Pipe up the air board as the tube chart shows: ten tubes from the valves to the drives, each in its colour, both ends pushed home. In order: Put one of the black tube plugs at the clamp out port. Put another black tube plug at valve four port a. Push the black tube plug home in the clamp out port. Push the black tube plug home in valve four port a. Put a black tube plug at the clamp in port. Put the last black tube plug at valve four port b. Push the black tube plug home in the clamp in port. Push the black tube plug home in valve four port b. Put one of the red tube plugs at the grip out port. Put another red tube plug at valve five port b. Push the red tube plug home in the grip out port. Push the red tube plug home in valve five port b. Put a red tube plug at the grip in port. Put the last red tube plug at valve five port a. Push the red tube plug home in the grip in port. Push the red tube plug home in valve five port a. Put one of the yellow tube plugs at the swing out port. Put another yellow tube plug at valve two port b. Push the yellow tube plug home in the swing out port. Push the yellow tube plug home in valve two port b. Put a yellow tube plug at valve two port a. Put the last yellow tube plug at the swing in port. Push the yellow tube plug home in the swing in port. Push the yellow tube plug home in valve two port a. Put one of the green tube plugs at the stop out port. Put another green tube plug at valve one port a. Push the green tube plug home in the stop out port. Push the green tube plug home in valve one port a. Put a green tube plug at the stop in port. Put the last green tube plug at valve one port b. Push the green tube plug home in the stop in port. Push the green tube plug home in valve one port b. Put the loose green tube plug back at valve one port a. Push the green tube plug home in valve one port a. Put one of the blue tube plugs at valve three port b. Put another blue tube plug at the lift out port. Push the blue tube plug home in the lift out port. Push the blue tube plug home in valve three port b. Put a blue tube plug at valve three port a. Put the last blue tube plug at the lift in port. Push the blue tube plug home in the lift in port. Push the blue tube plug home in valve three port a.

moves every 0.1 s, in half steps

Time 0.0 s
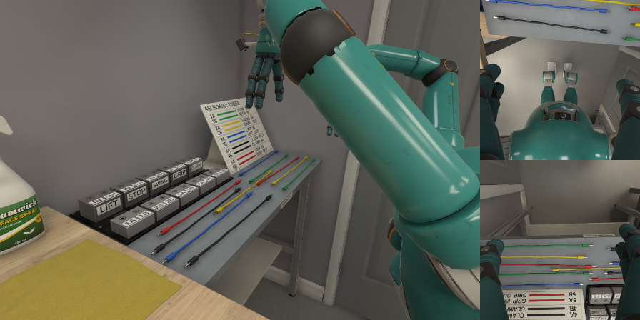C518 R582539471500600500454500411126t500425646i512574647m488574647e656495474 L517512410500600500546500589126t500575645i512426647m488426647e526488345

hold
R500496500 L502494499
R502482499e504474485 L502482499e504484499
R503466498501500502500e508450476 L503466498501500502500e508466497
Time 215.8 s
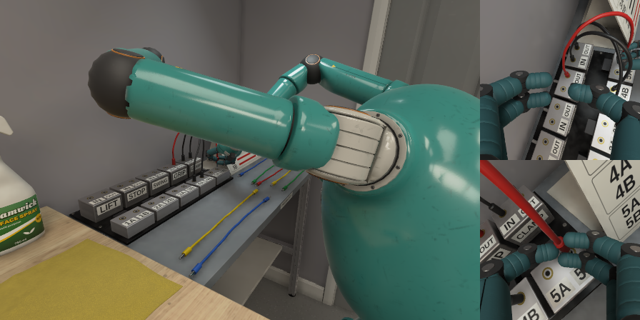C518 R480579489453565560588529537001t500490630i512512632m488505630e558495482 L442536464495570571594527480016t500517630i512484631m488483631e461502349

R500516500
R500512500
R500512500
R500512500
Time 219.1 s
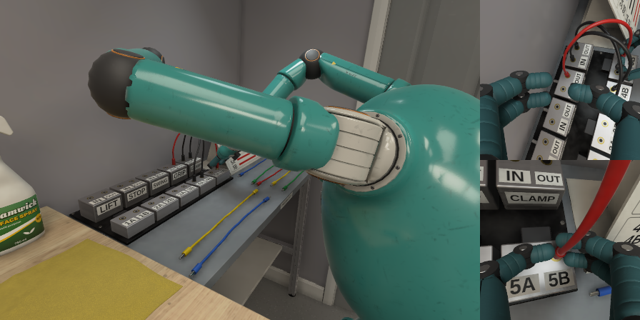C518 R480581490456570556558474577004t500486629i512503631m488511631e556491477 L442536464495570571594527480016t500517630i512484631m488483631e461502349

R499514498t500512494i500493495m500491496
R499516498t500517489i500489491m500487492
R502520499t500518488i500487491m500484491
R503522501m500482490
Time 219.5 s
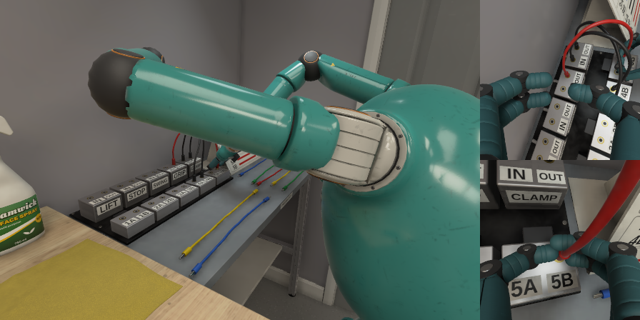C518 R479583490456570557558474577000t500490627i512498627m488513631e556492477 L442536463495570571594527480016t500517630i512484631m488483631e461502349

R504526500i500491494
R506530501
R506530501t500516490
R506526499
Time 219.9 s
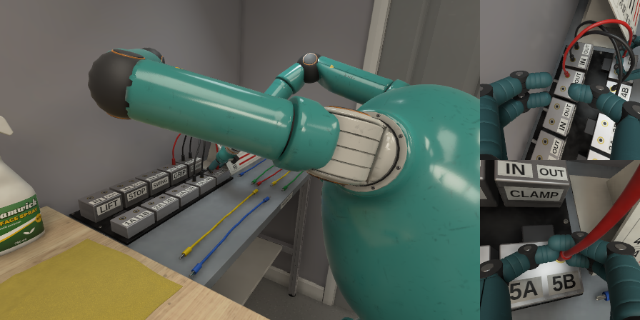C518 R479585490456570557558474577000t500491627i512497627m488513631e555494477 L442536464495570571594526480016t500517630i512484631m488483631e461502349

hold
hold
hold
Rt500514491i500494496m500482491 L507498493496500500500
R506516499t500506496i500503500m500490495 L521498480489500502500
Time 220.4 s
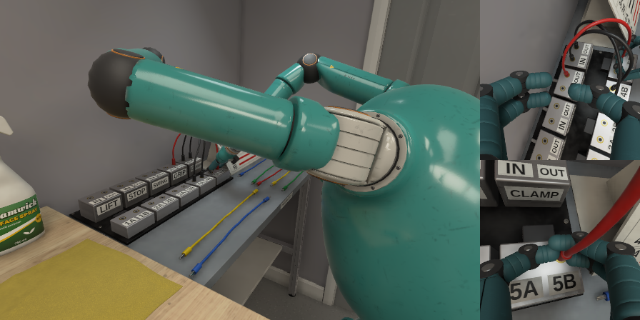C518 R479585490456570557558474577000t500491628i512497627m488513631e555494477 L443536463495571570594526480016t500517630i512484631m488483631e461501349

R507514500t500495501i500514503m500499499 L536498463482498504500
R506510499t500492503i500514503m500503500 L550498448474496507500
R506504499t500490503i500518504m500503500 L565496434468496508500
R506498501t500494501i500520505m500502500 L576500425463494509500
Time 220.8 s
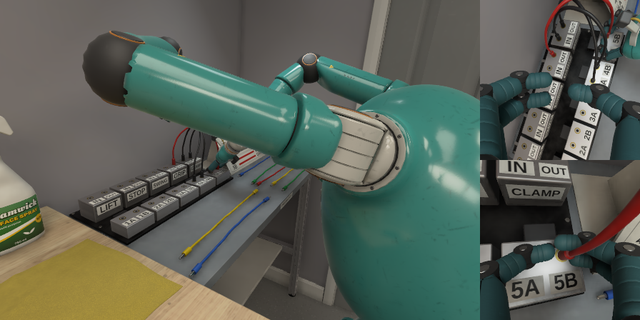C518 R479585490457570556557474578009t500485630i512505627m488517631e555494477 L453536452490582556594527477016t500517630i512484631m488483631e462496345

R508492502t500498500i500520504e502498503 L579510423459494509500e516460495
R508486497i500515503e504484495 L577522427456494508500e514464508
R508476490i500502501m500499500 L570540431456494509500e508476521
R516468483499498498500i500495500 L564560437456494509500e505486535
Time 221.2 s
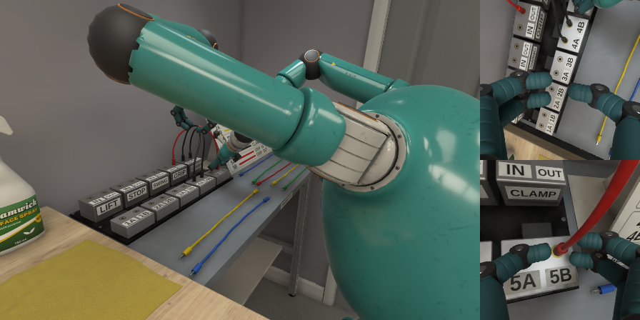C518 R480581489456570556558474577021t500482630i512524632m488517631e556490476 L470540435482594529593526474016t500517630i512484631m488483631e465489345

R527462479499496491500i500493499 L558580445456494509500e502494548
R541456479498492485500i500495499 L554592450458494507500
R552442482497486476500 L552590451459494509500
R567452487495480465500 L550594452459494509500
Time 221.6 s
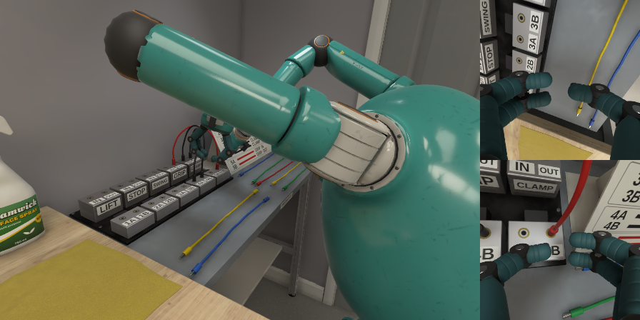C518 R487573485459574553551470581017t500482630i512517631m488516631e563479477 L480556425476597502593524471016t500517630i512484631m488483631e465489357

R579464491493476458500 L543582459464496506500
R588480495492472453500i500499500 L536568466470496505500
R596498495493472450500 L526550474479496504500e506518548
R602514493492472449500 L518534484486498504500e508508535
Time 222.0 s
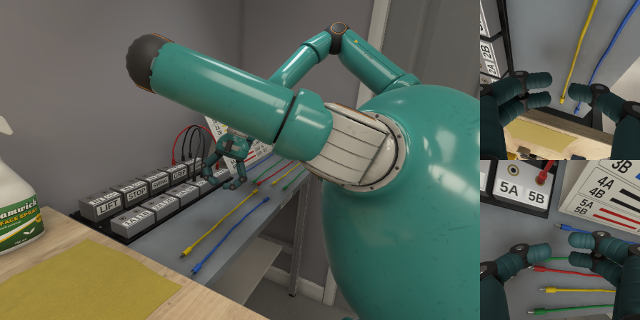C518 R508567482477588542520462590016t500483630i512516631m488516631e575471482 L489573415471593476593521468016t500517630i512484631m488483631e466495371

R605522494492470449500 L507516493
R605522494491470451500 L502504499497500499500
R605526494490472450500
R600522495493472450500
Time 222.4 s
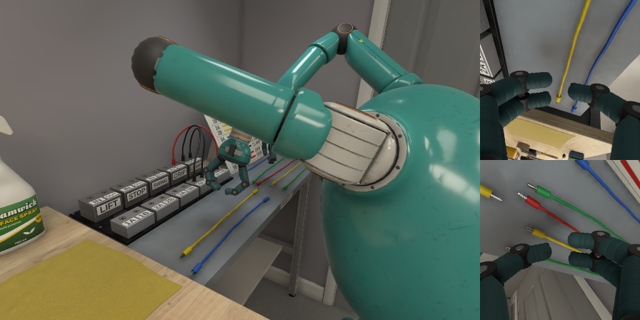C518 R531571480502594533486467593016t500483630i512516631m488516631e582471488 L490575414471592472593520468016t500517630i512484631m488483631e466495373

R590520494494474457500
R576518493494480464500
R553512495495486473500
R536508497497490480500
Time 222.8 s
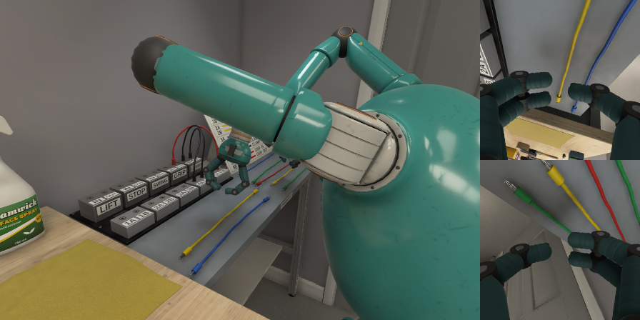C518 R548575479522593531463478590016t500483630i512516631m488516631e583473491 L490575414471592473593520468016t500517630i512484631m488483631e466495373

R516504499
hold
R500502500
hold
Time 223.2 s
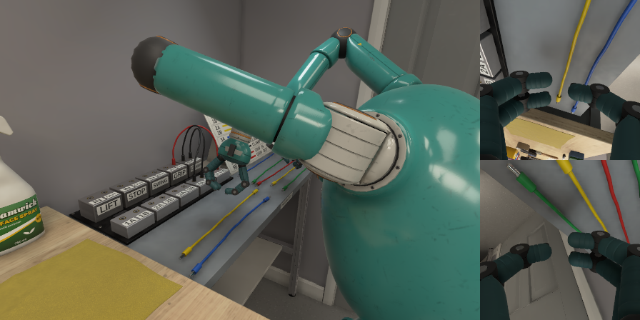C518 R550575479525592531460480590016t500483630i512516631m488516631e583474491 L490575414471592473593520468016t500517630i512484631m488483631e466495373

R500500500
hold
B501498500
B503491500
B505482499
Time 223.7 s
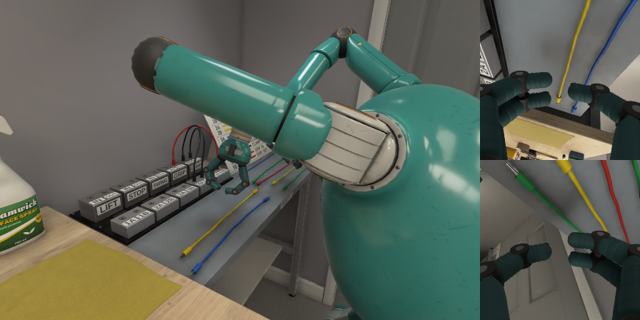C518 R550575479525592532460480590016t500483630i512516631m488516631e584474492 L491575415471592473593520468016t500517630i512484631m488483631e467495375

B506477499
B506477499
B504482499
B502491499
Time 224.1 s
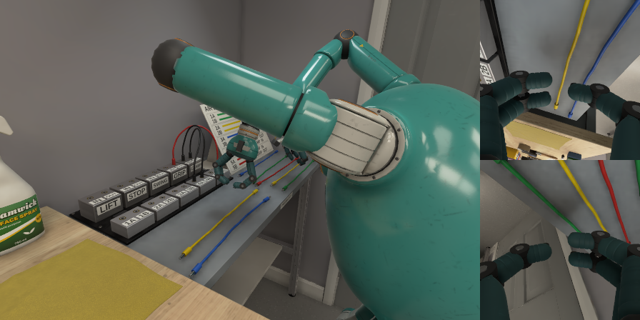C518 R556575489525592531461480590016t500483630i512516631m488516631e589474501 L496575425471592473592520467016t500517630i512484631m488483631e472495384

hold
hold
hold
hold
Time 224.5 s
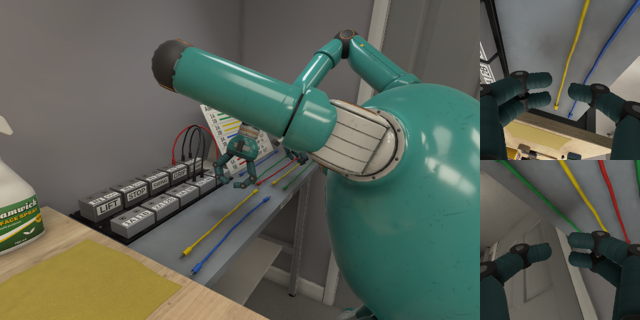C518 R555575489525592531461480590016t500483630i512516631m488516631e589474501 L496575424471592473592520467016t500517630i512484631m488483631e472495384

hold
hold
hold
R501500516498504504500 L503500508503494498500
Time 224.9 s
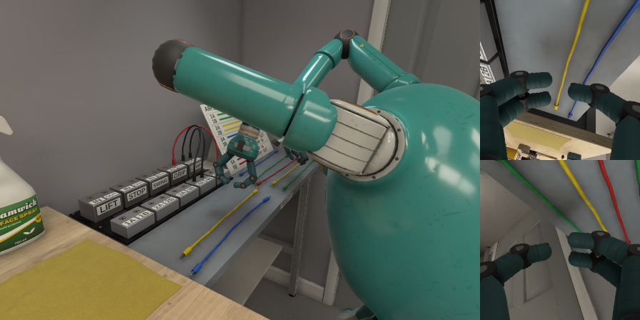C518 R556575489525592531461480590016t500483630i512516631m488516631e589474501 L496575424471592473592520467016t500517630i512484631m488483631e472495384

R503502536495512508500 L508502521506488499500
R506504562490520514500 L516502537512478497500
R507504587486528518500 L522502550517468494500
R510504610483536525500e612542562 L526504561522458493500
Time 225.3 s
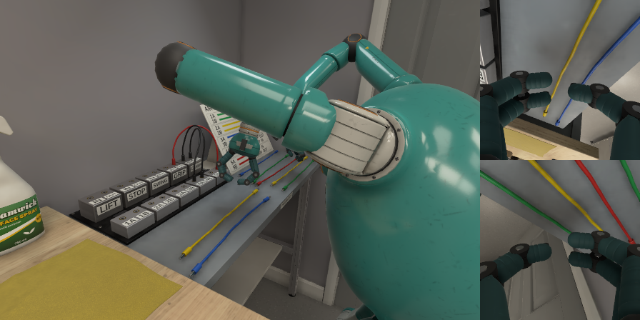C518 R556576499521595524472483595016t500483630i512516631m488516631e601477509 L498575430476594476596520481016t500517630i512484631m488483631e472496387

R510506626480540529500e618552556 L529506569524452492500
R512508632479542530500 L533506576528452492500
R512508632479542530500 L532506574528450492500
R511506630481542531500 L531504573528450492500e511506526
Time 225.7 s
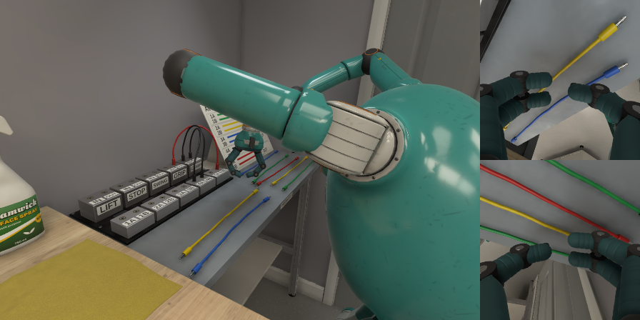C518 R558577529502600502509498600016t500483630i512516631m488516631e623488519 L506577448489599489596514523016t500517630i512484631m488483631e474499393

R511508627480542529500 L532506574527450490500e513506528
R511514616483538525500 L532506574528450492500
R510522600486534523500 L532506574528450492500
R505524572490524518500 L534504573528452492500
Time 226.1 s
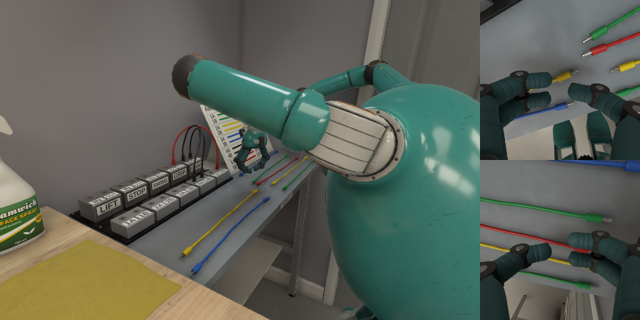C518 R560580554481598491536516592016t500483630i512516631m488516631e630497522 L513578464496600506581500559016t500517630i512484631m488483631e477501400

R504526547493516511500 L533508571528452492500
R499524522497508507500 L530512564524456492500
R500518507 L524518553519462493500
R500508500 L517524539516472495500
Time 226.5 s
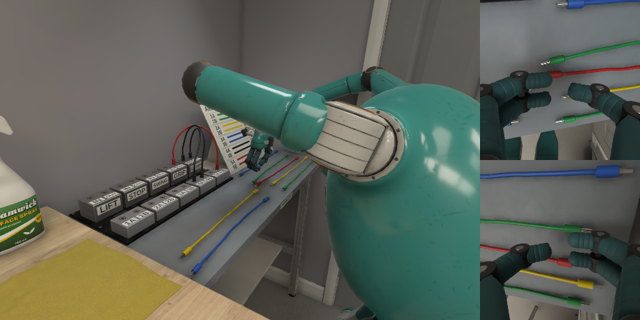C518 R560585560475596489541521589016t500483630i512516631m488516631e629502524 L519581479496598522558484580016t500517630i512484631m488483631e481504406

L511526526511482498500
L506522513506492499500
L502518503
hold
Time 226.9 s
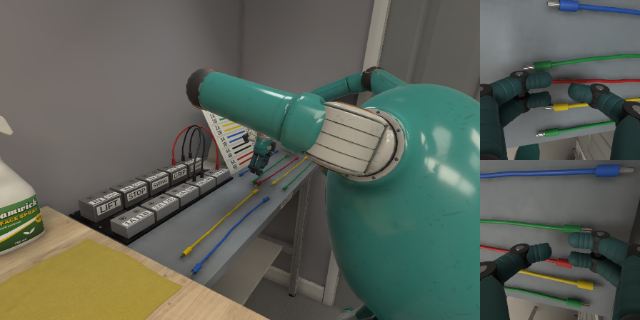C518 R560585560475596489541521589016t500483630i512516631m488516631e629502524 L521586483495596526550479584016t500517630i512484631m488483631e482507409

hold
hold
hold
R496510500500502500500 L495510503500496500500
R491522501 L491522508500492500500
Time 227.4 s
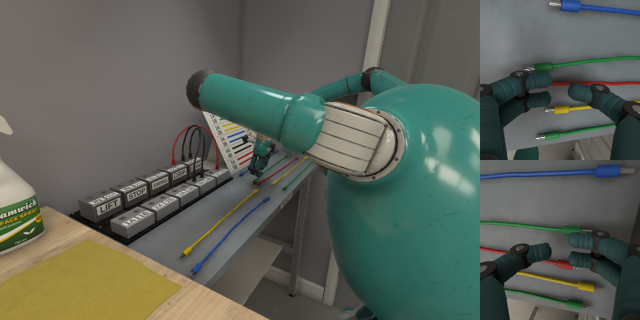C518 R560587560475596490542521588016t500483630i512516631m488516631e629502524 L520587483495596526549479585016t500517630i512484631m488483631e482508409

R487532501500504500500 L487534513500488500500e507514512
R488536503500506500500 L486536516500484500500
R492532503 L490534511500488500500
R496524500e485508502 L496528505
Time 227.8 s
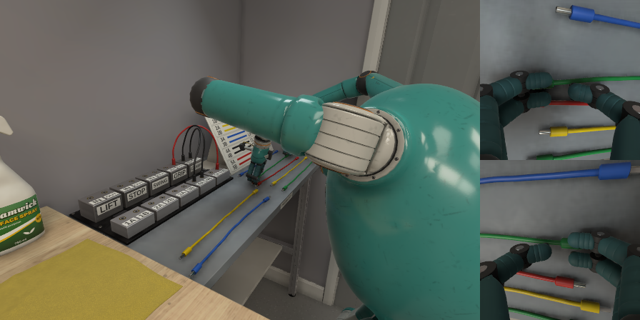C518 R558594561475596490545521587016t500483630i512516631m488516631e625506525 L517595485493596526541480589016t500517630i512484631m488484630e483512412

R494514501 L495516503
R490506506 L490510504
R483506511 L482506509m500500501
R477504512 L473504514i500499500
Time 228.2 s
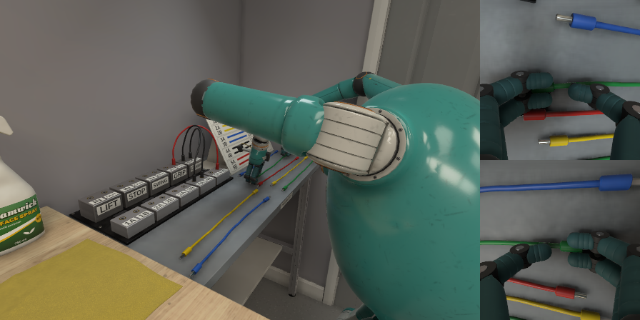C518 R555595562475596490545520587015t500483630i512515630m488515630e622507525 L515596487493596526541480589015t500517630i512485630m488485629e483513412

R477504512i500501500 L470504516
R479500511 L472504515
R489490505m500502502 L480498510
R502478499 L489490505i500498501m500498503
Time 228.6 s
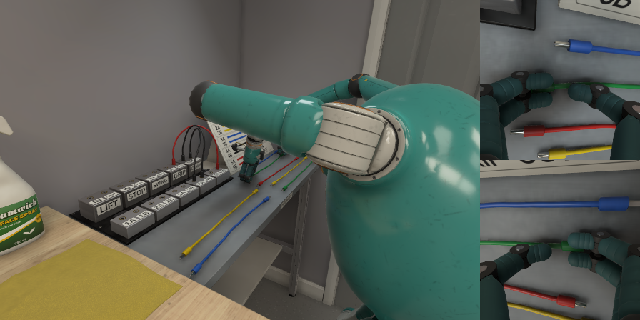C518 R552593563475596490545521587016t500483630i512516630m488516631e618508525 L511596489493596525541480589015t500517630i512485630m488485630e483514412

R527468486 L506476494501502502500i500498501
R550468471 L528464480501506502500m500499501
R572472460500502500500 L553464460500514500500i500500501m500500499
R580478455m500500499e591462483 L566472447500520500500i500501500
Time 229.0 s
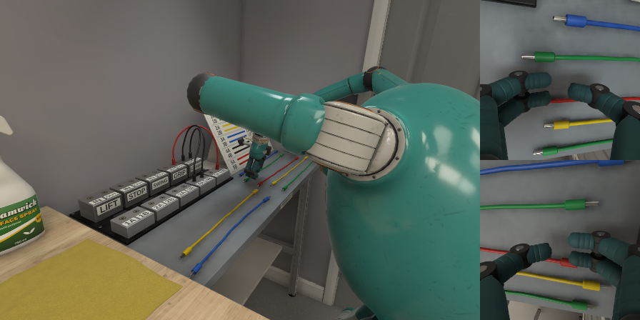C518 R564587557475596491546520587016t500483630i512516630m488516631e630502524 L518589483494596526548479585016t500517630i512483631m488484631e482510410

R567484460 L559480451500518500500
R546488471 L545486462499514498500
R527496486 L523494481499508498500
hold
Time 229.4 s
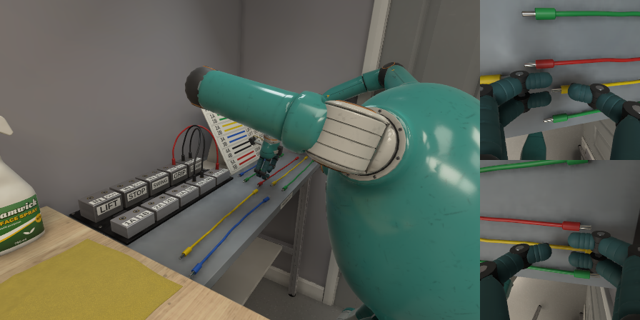C518 R572585552475596491545520587016t500483630i512516630m488516630e643498520 L526586477497596527555479581016t500517630i512484631m488484631e481506408

L500500500
hold
R498502501500502500500 L500502500
R494510501 L495510503500498500500
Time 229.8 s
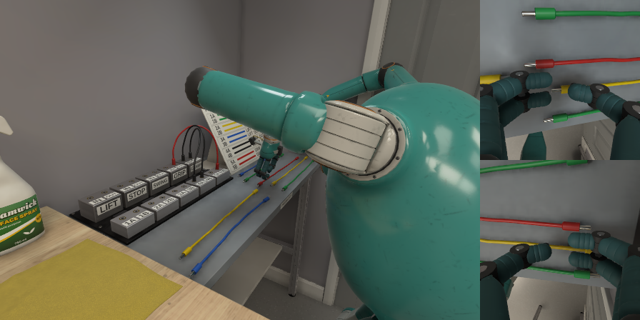C518 R572585552475596491546520586016t500483630i512516630m488516630e643498521 L526587477497596527555479581016t500517630i512484631m488484631e481506408

R489520502500504500500 L490518506500496500500
R483530503500506500500 L485528510500494500500
R482536504500508500500 L481536512500494500500
R488534503 L485536507500496500500
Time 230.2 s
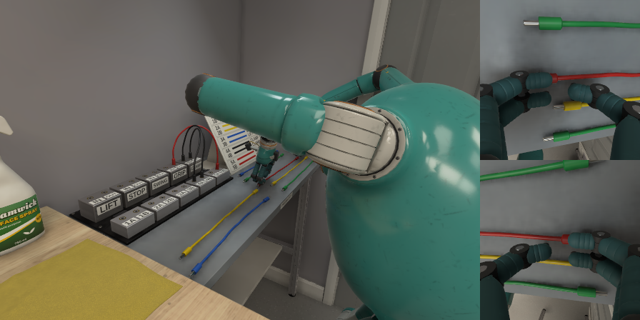C518 R569592553475596491550520584016t500483630i512516630m488516630e639500522 L523593479496596527551479583016t500517630i512484631m488484631e481510409

R494526501 L493526504500498500500
R494514501 L495516503
R490508504 L493510504
R482504509 L485506507e500498500
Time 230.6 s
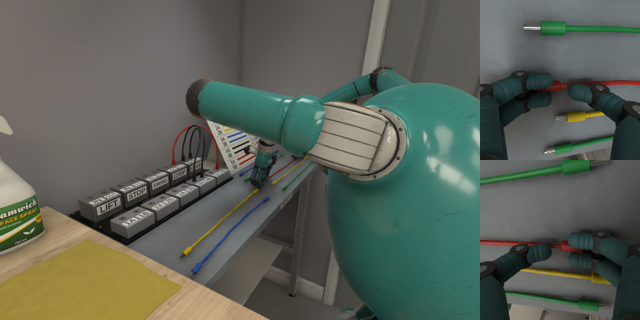C518 R567595553475596492550520584016t500483630i512516630m488516630e636502523 L522596479495596527551479584015t500517630i512485630m488485630e481513409

R475504513m500500501 L479504511i500499501m500500501
R472502515 L479500511
R473502514i500500501 L487494506i500498501m500499502
R479500511 L500482500498502501500
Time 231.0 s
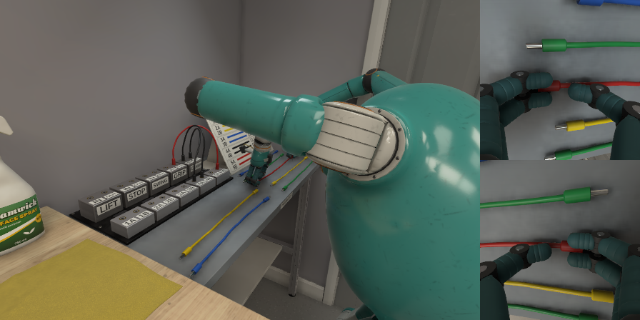C518 R561595556475596492550520584015t500483630i512516630m488515630e630503524 L518595481495596526551480584015t500517630i512484631m488484631e481512409

R486494508m500501502 L505472497494510501500
R498482504502498499500i500501501 L505474497482524502500m500500499
R504470500503494498500e502480496 L502484499470538505500m500500499
R507472500509480487500m500500499e490476495 L500492500464546506500
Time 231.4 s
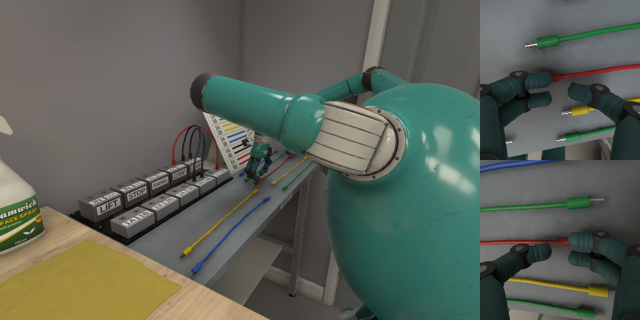C518 R561591557476597492549519585016t500483630i512516631m488516632e629502524 L519591480497599515565491576016t500517630i512484631m488484631e483509411

R506482501516464476500e471478495 L497496499461550506500i500501500
R499490503521454470500 L496496500461552506500
R498492504525450468500 L498494501461552505500
R499496503524448466500 L499498498459552507500
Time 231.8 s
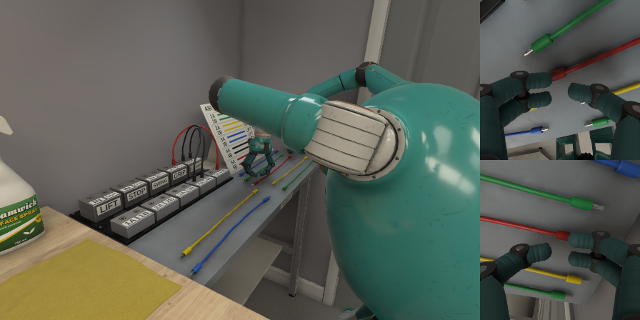C518 R562589557499600505516496599016t500483630i512516631m488516631e622498523 L518589479493598484590514541016t500517630i512484631m488484631e493512421

R498494504524448466500e456496497 L497498499460554508500
R498496504524448466500 L497498499460554508500
R497498502525448465500 L499498498462550507500
R497494502525448465500e472496494 L500496500470540505500
